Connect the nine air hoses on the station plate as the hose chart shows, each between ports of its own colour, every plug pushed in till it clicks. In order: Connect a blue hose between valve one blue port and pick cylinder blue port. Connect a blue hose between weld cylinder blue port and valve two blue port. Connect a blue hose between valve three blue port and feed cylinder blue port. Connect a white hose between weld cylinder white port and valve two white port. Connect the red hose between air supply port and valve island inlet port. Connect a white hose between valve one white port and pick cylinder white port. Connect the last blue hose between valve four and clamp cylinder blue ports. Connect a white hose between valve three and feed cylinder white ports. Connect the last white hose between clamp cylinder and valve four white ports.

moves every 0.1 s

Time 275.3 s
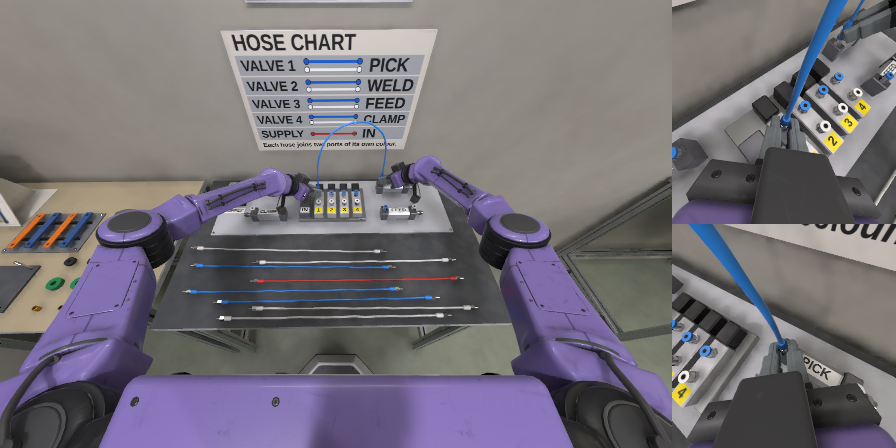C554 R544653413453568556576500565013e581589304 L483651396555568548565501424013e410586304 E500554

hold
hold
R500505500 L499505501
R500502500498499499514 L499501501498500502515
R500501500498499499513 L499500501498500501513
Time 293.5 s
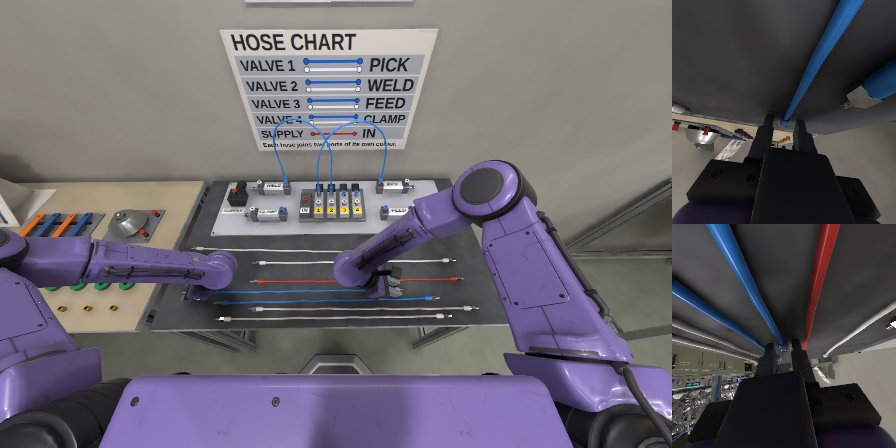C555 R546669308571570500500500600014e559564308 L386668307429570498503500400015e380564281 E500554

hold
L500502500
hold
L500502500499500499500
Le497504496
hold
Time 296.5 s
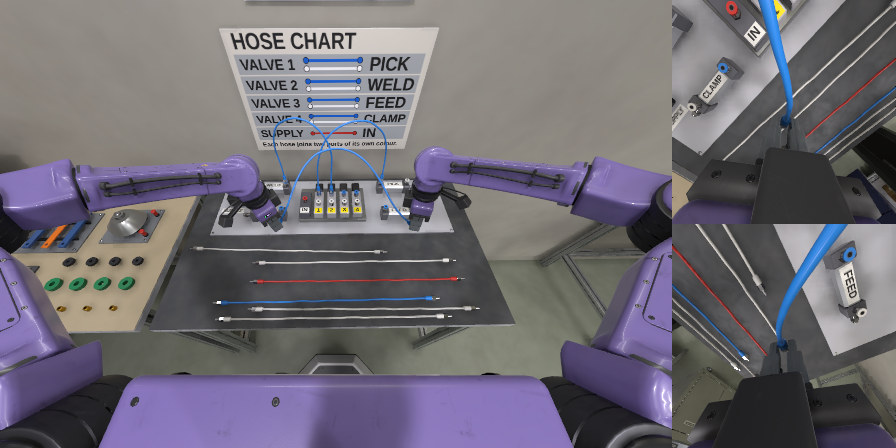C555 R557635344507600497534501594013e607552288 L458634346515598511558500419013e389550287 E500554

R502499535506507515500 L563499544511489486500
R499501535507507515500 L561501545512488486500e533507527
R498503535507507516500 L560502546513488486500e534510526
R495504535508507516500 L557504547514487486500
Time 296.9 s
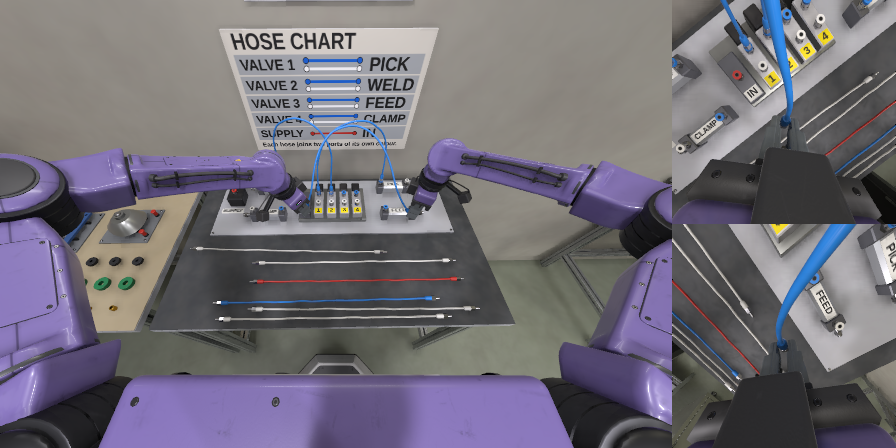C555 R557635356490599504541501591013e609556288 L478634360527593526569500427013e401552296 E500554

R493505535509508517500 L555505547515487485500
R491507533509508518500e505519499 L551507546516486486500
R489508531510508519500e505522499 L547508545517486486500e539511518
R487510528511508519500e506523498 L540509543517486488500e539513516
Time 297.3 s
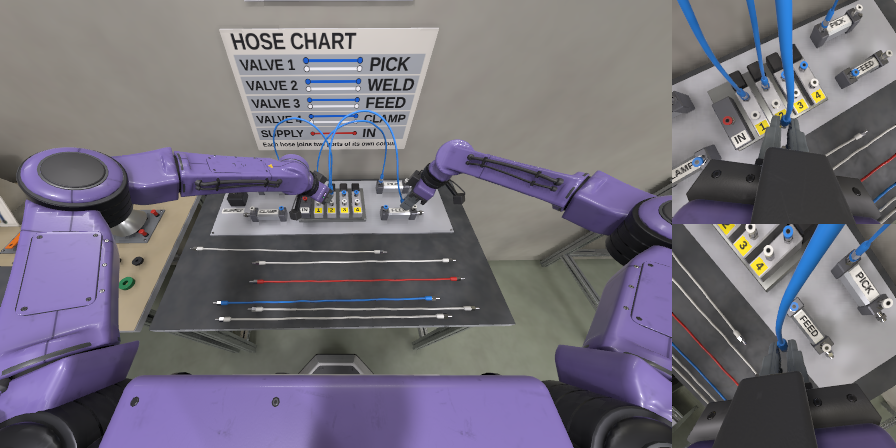C555 R554638367471595515549501587013e610562288 L494636375535582545579500439013e413554303 E500554

R486511525512508518500 L535510540516486489500e535519514
R484512522512509519500 L529512536513485491500e534521512
R484513519513509519500 L524513533510485494500e534525511
R485514517513509519500 L519515528507485496500
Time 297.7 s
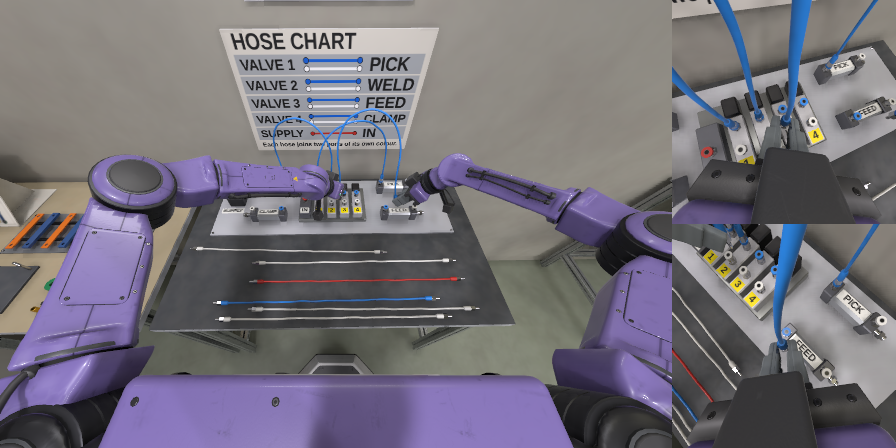C555 R549642374455584531557500582013e612569287 L503640387533572561588500453013e425561307 E500554

R486515514513508518500 L515516524504485498500
R488515511511507515500 L511516518502488499500
R490514508509505512500 L507514513501491500500
L504510508
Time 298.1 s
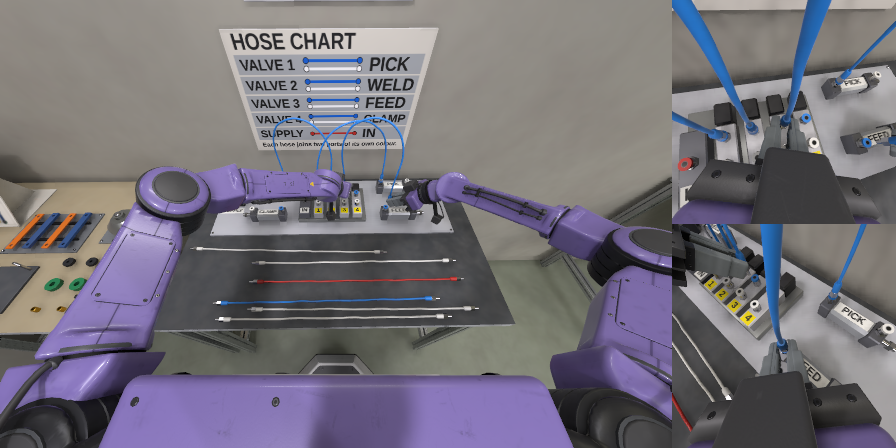C555 R545646378445572543563501578013e613576285 L506645393526570567594500465013e434567309 E500554

R496505501503502504500 L501506504501497500500
hold
hold
hold
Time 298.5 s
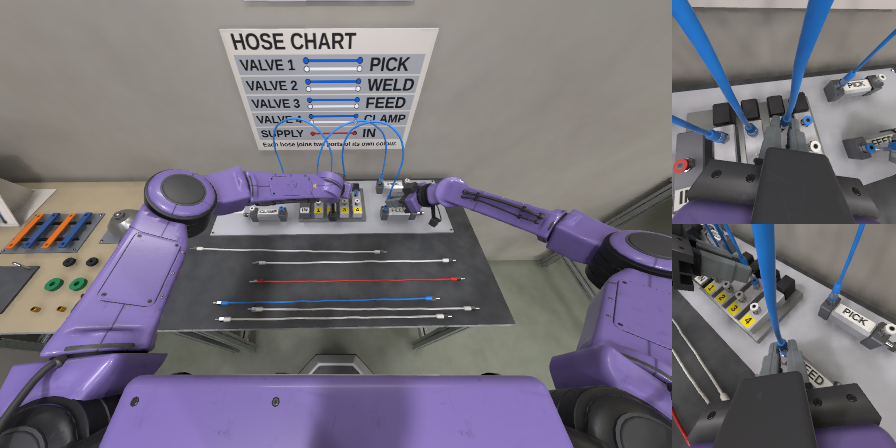C555 R545647378444570545564501577013e613578285 L507646394524569568594500466013e436569309 E500554

hold
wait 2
R499499500
hold
hold
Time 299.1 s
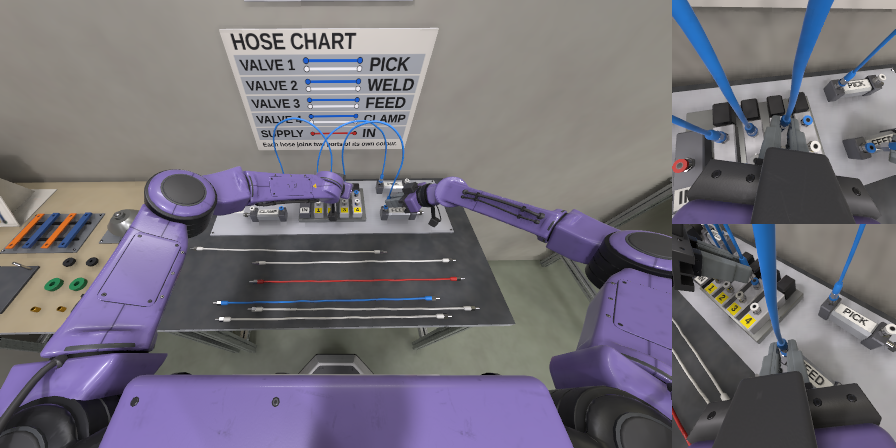C555 R544647378444570545564501577013e613577285 L507646394524569568594500466013e436569309 E500554

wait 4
R499503499 L500501501
R499505499500500499500 L500502503
R499507499 L500504503
R500507499 L499505502
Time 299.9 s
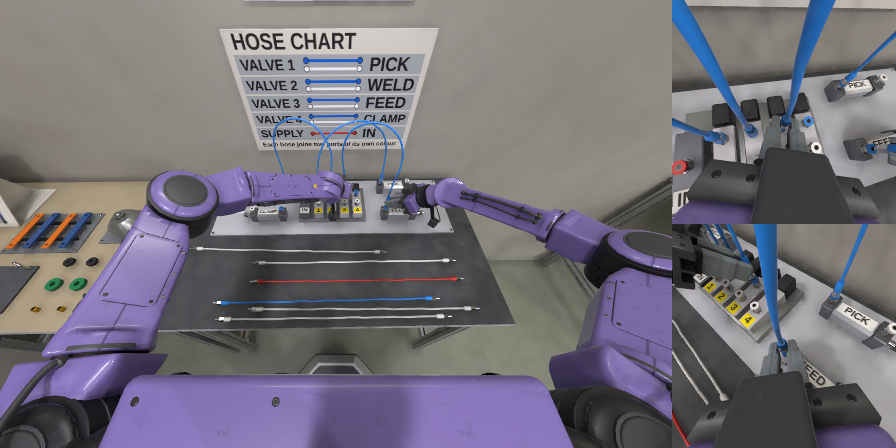C555 R544648378445570545564500577013e613578285 L507646395524570568594500466013e436570309 E500554

R500507500 L500506500
R500507500 L500506500
R500506500 L500507500
R500507499 L500507500
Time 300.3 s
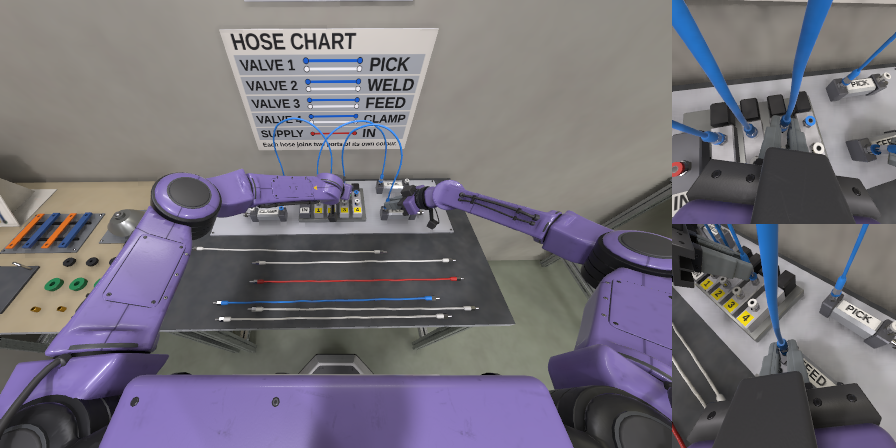C555 R544650378445570546564500577013e613579286 L506648395524569568594500466013e437571309 E500554

R500508500 L500509500
R500510500 L500510500
R500510500 L500510500
R500511500 L500511500
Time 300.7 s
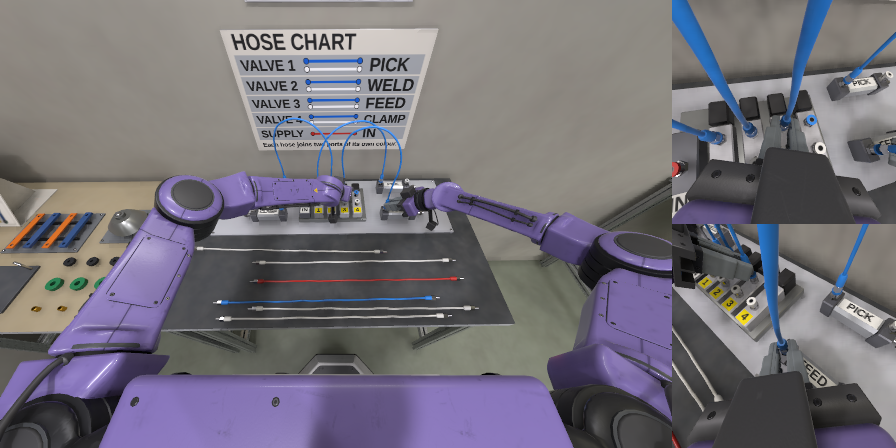C555 R544651379445569546564500577013e612580286 L507650395525569568594500466013e438572310 E500554

R500513500 L500513500
R500514500 L499514501498500501500
hold
hold
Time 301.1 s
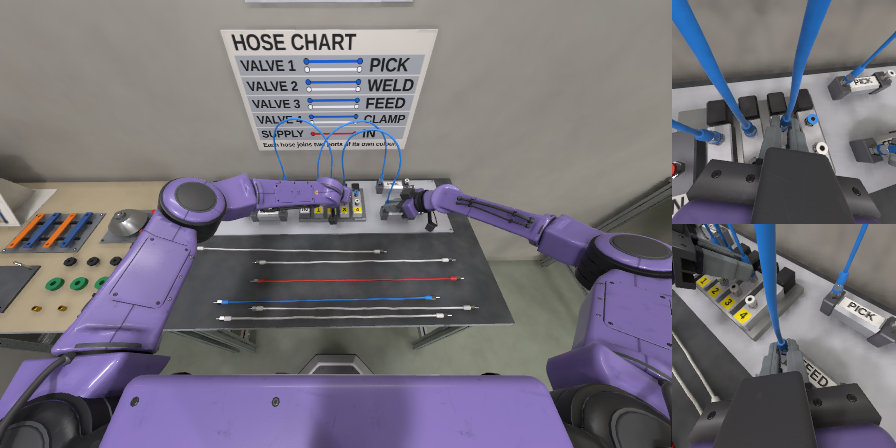C555 R544653379444569547564499577013e612581287 L507651396525568569594500466013e438573310 E500554

hold
hold
R500505500498499499500 L500505500
R500501499498499499515 L500501500498500501514
R500501499498499499513 L500500500498500501513
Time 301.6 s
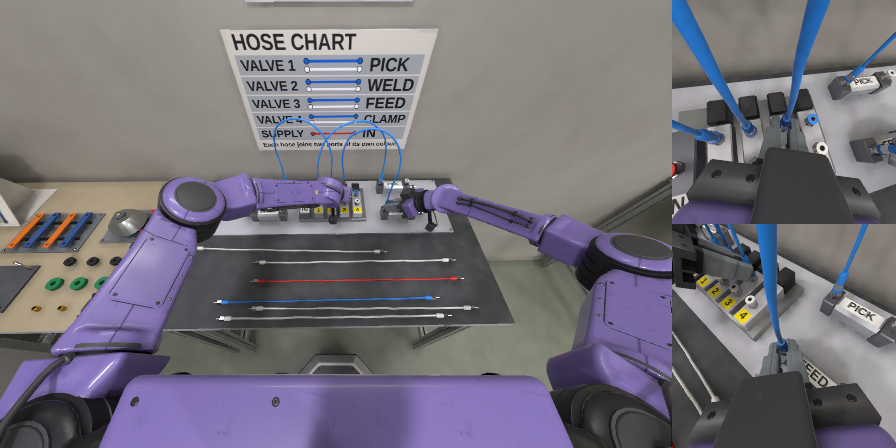C555 R544653379444569546564500577022e612581286 L507651395524569569594500466013e438573310 E500554

R500499500
hold
R500497498 L499497498
R503495496 L497494494498500501500
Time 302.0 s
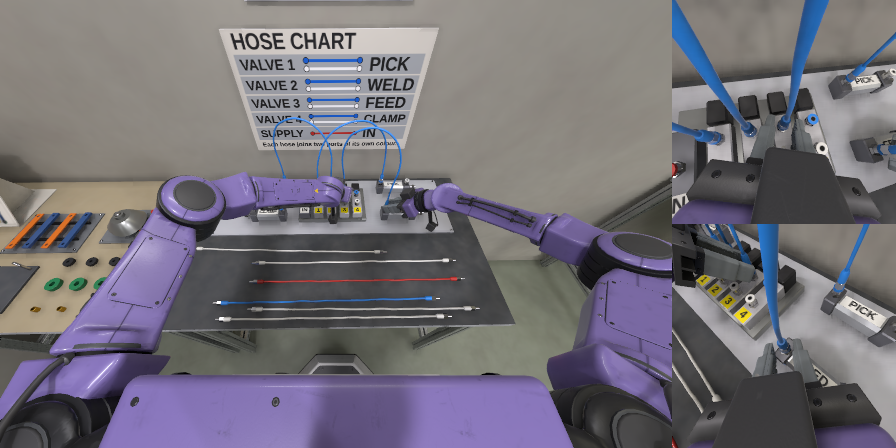C555 R544653378444570545563500577026e612580286 L507651395524570568594500466026e438572309 E500554

R507492494 L495491489495500502500
R512490491 L491488482489500504500e487483499
R514488488499499499500 L487487475484501506500e484481498
R515488485497498496500 L482488470481504507500
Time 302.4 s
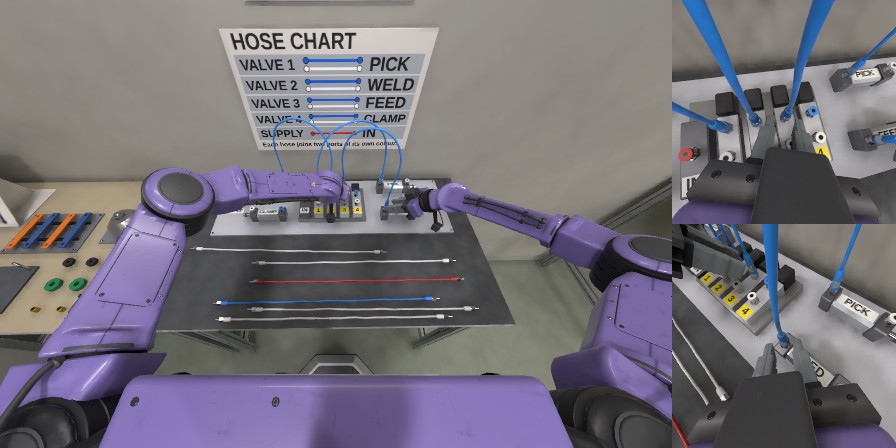C555 R547650376445570545563500577026e615578282 L505648391522575563594501466026e434567309 E500554

R513490483495496493500e509489490 L478489468480507507500
R512492483492494489500e503487498 L474492468480511508500
R511494483489493486500e500486501 L471493468481514508500
R510495482488492483500 L465496468482516508500
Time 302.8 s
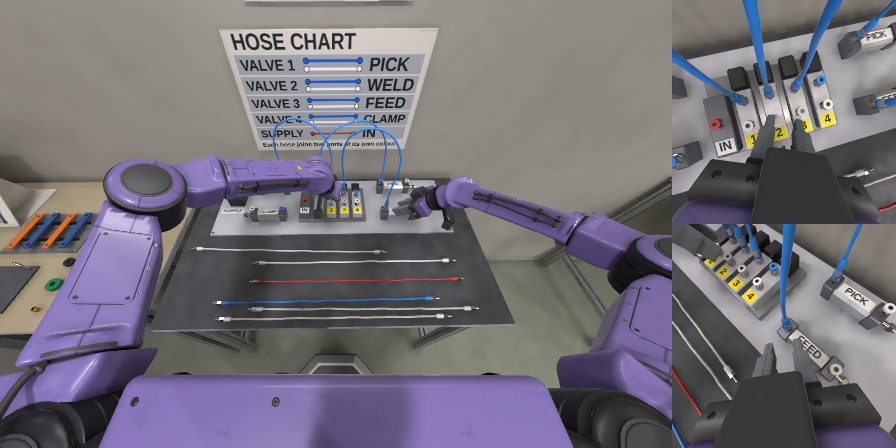C555 R551647370450578537559500581026e617574281 L496644380519589542590501457026e426563308 E500554

R509496481488492482500 L460496468483517509500
R507497481489491481500 L453497468483517510500
R504497480489491481500 L447498468484517510500e466499490
R502498480489491481500 L441499469485517511500e465499488
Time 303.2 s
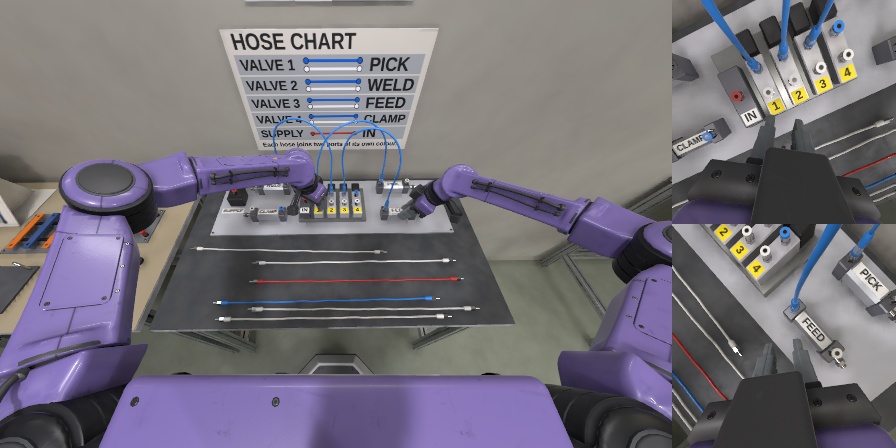C555 R554646364464591522551499586026e615569283 L482643370515596522581501441026e416561305 E500554

R499499480490492482500 L437500471485517511500e465500486
R497500481491492482500 L433501472486516512500e467499485
R495501481491492482506 L432502474487516512506
R494502481492492482500 L430503476488515512500
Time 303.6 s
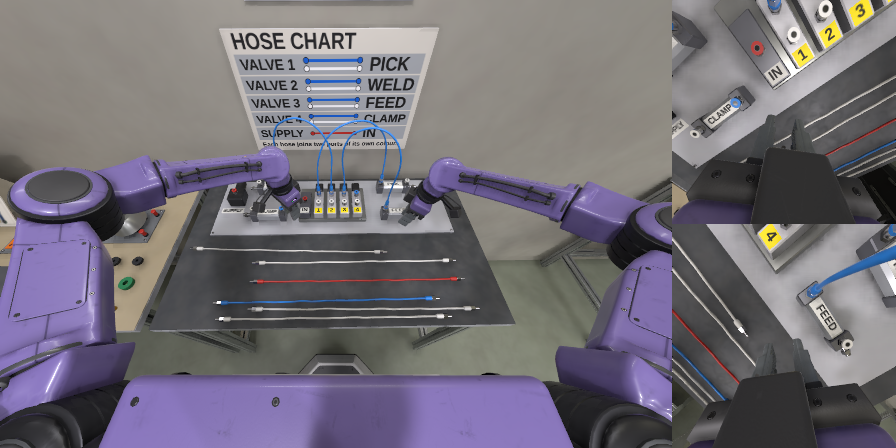C555 R554646357481598509543499590032e610564288 L461643361505600506569500427026e404561300 E500554

R493502482492493483500 L429503478489515512500
R491503483493493483500 L428504480490514513500e475499484
R490503483494493483500 L428505481490514513500e476502484
R488504484494493483500 L427506482491514513500
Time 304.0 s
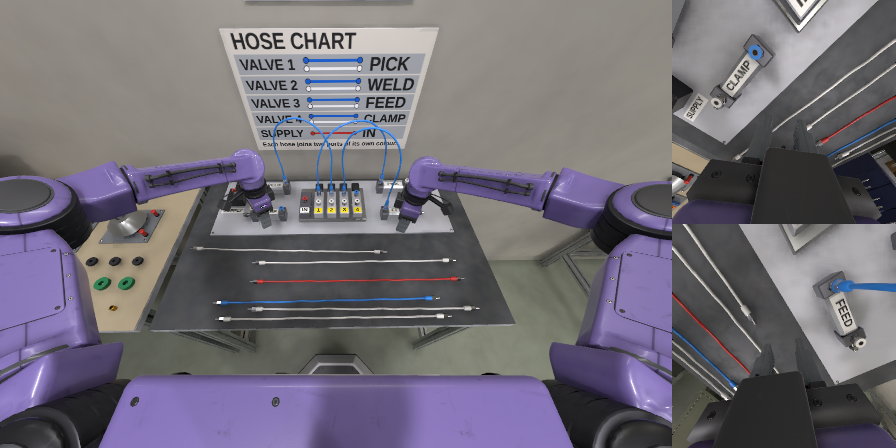C555 R551647351500600501535500594032e603560293 L439644355492600495556500417032e396560295 E500554

R487505484494493483500 L426507482491514514500
R485506485494492483500 L426507484492514515500
R485507485495492482500e463496518 L427508485492515515500e482504486
R484508486495492481500e460498518 L428509487493516516500e483507485
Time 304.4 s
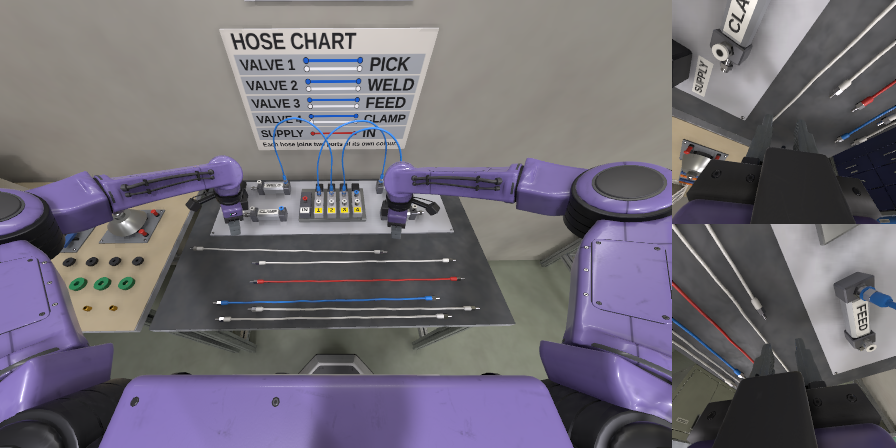C555 R547649346519598495527500596032e592557299 L415647350476596489542500409032e389560290 E500554

R484510487496492481500 L429510488493516517500e484509486
R484511488496492480500 L433512490494516518500
R485512490496491479500 L438513492495517518500
R487513492496491479500 L447514494496517519500
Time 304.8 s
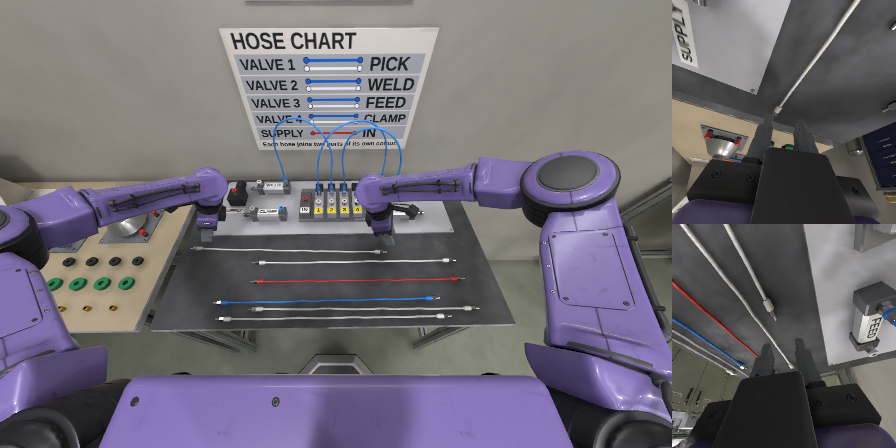C555 R542652342541591493518500598032e578557305 L394650346457589488525500403032e384563286 E500554

R488514494497491479500 L456514496497517519500
R490515495498491479500 L466516497498517519500
R493515496499492480500e454520504 L475516498498517518500e500510503
R495514498499493483500 L484515499499515516500
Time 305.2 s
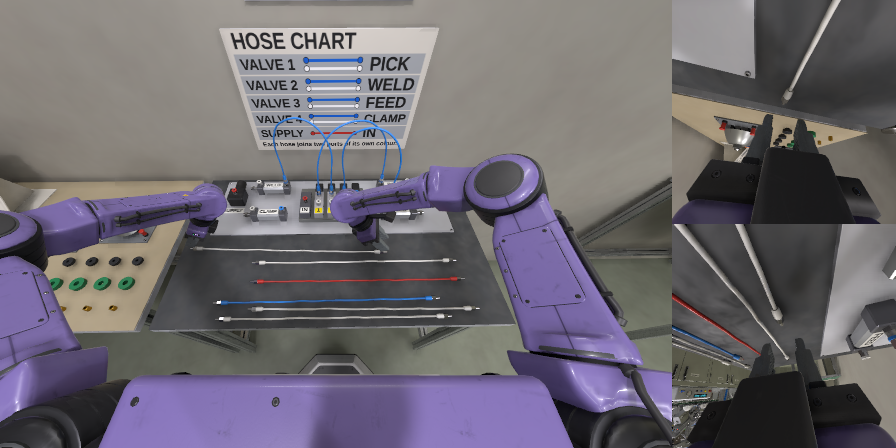C555 R539657341562579495508500600032e561562308 L381655345438578496507500400032e384565285 E500554

R496511499499494486500 L490511500500512513500
R498507500 L495507500
L498503500500504504500
R500501500 L500501500
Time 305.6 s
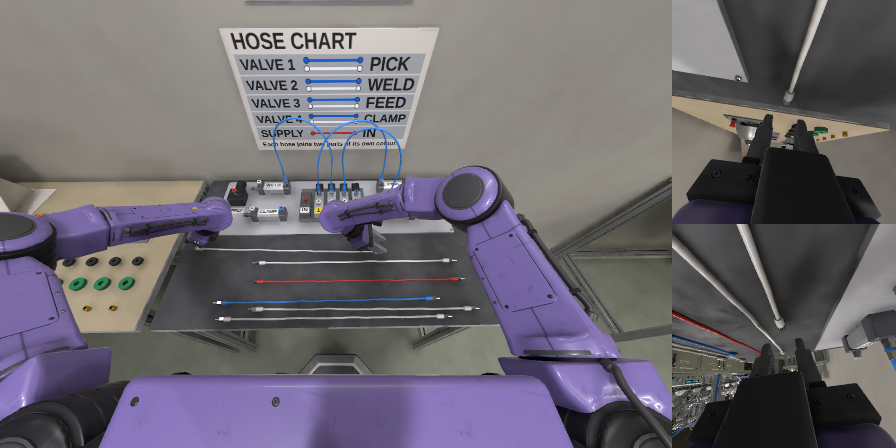C555 R538659340571571497503500600032e553566308 L379658345430571502497500400032e385567286 E500554

hold
hold
hold
R501506500501500500496 L500507500500499500500
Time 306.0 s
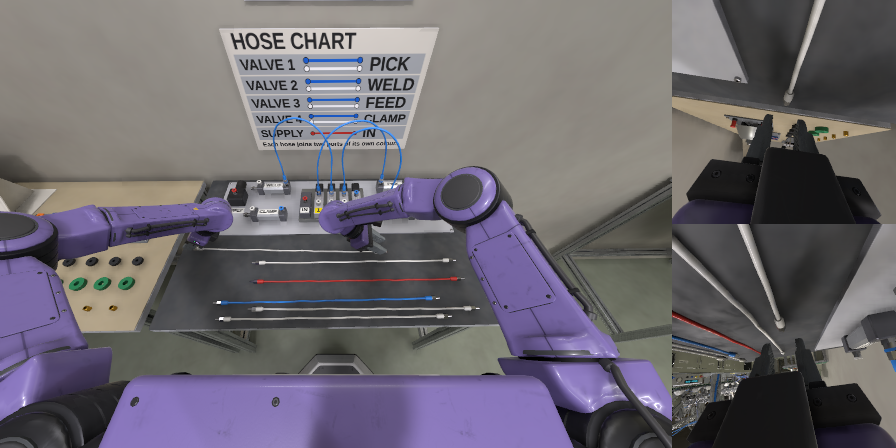C555 R538660340571570498503500600032e553566308 L379658345429571503496499400032e385567287 E500554

R502512500 L500514499500498500500
R502518500 L500520499500497500500
R502520500500500500506 L499522499
R501518500 L500520500
